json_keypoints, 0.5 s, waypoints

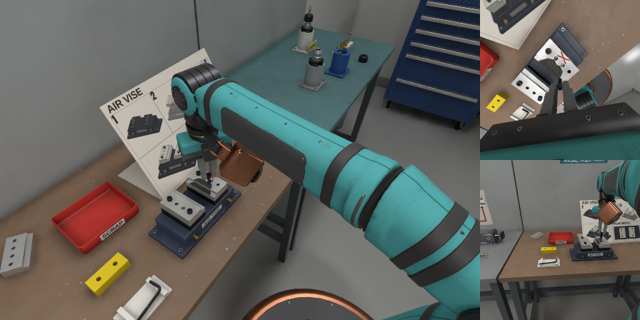R 406 -189 1014, -1 -1 -100, -72 -69 1, 12. Camera 165 256 1525, 25 -69 -68, -94 -34 0
{"arm": {"points": [407.4, -188.5, 1134.0, 418.1, -178.3, 1013.9, 394.9, -200.3, 1014.2]}}

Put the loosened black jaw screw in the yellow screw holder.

{"arm": {"points": [521.2, -42.8, 1128.3, 524.0, -33.2, 1008.3, 517.6, -52.2, 1008.3]}}
